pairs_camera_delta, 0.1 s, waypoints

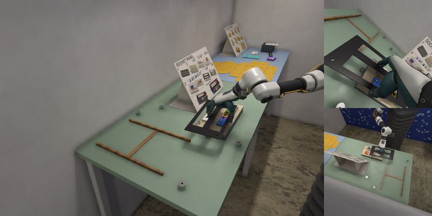R 260 41 935, 3 86 51, -87 -23 44, 82, tips 15 1 124, 23 98 126, 6 98 125, -10 43 56, -22 42 51. Base. Camera 599, -4 -87 -48

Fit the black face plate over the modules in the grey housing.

position x=+0 y=-1 z=+1 grip=-14 thumb thumb_x=+1 thumb_y=+32 thumb_z=-2 index index_x=-1 index_y=-12 index_z=+2 middle middle_x=-1 middle_y=-18 middle_z=-1 ring ring_x=+0 ring_y=+0 ring_z=+0 little little_x=+1 little_y=-1 little_z=+0 | base forward=-2 left=+17 turn_left=-3.1
